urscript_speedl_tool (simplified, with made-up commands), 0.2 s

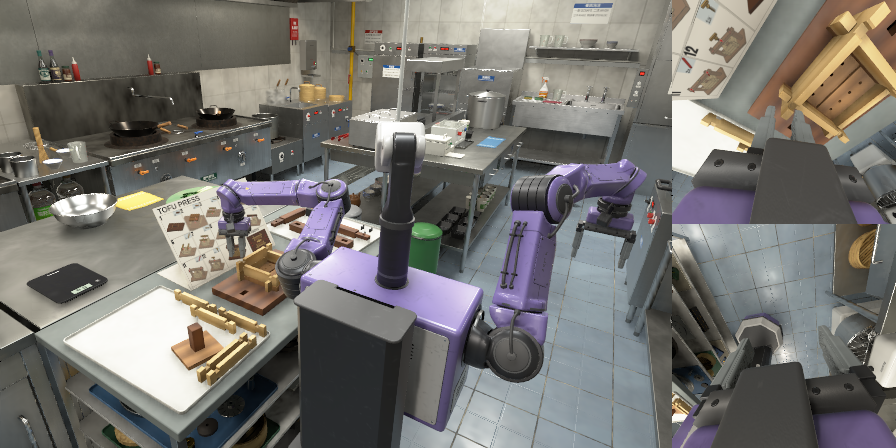R 680 508 939, 0 100 0, 85 0 -52, 94. L -317 673 1230, 0 100 1, 100 0 -8, 26. Base. Camera 805, 1 42 91, 100 -2 0

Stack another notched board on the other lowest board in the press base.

right: speedl(in_tool([0.000, 0.000, 0.000, 0.00, 0.00, 0.00]), a=5)
right: rq_move(0)
left: speedl(in_tool([-0.086, -0.066, 0.006, 0.00, 0.02, -0.70]), a=5)
left: rq_move(184)
set_base([0.000, 0.000, 0.00])
